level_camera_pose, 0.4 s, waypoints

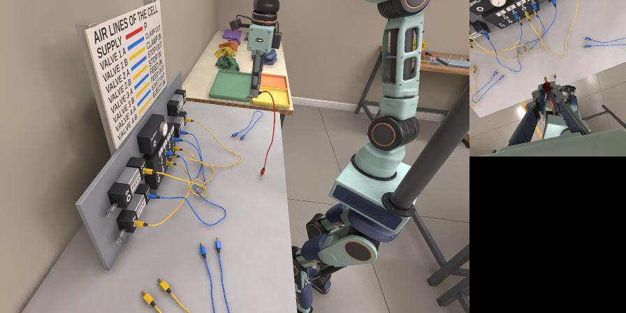R 88 317 730, 1 100 1, 22 -1 97, 14. Base. Camera 692, 5 62 78, 100 -8 0
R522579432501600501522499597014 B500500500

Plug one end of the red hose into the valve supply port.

R509607412489599503526500596000
